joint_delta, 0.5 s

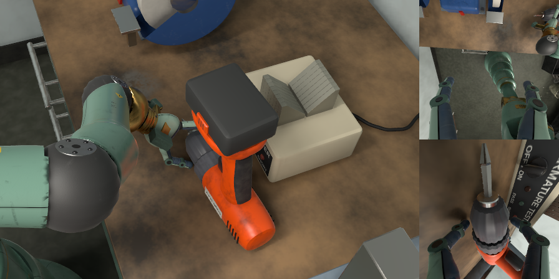R joints 80 18 -118 89 28 -79 98, 479 -85 30, 69 -33 -65, 71 11 70, 52, tips 0 -30 96, 0 32 96. L joints 118 55 -86 115 -65 106 -26, 317 172 330, 0 0 -100, 0 -100 0, 83, tips 0 50 96, 0 -49 97. Torso joints 480. Camera 300 -494 713, 24 51 -82, 93 -38 4

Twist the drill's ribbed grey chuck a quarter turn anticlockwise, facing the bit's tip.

R499499500497501501499488t500504500i500491500 L500500500501500500500500
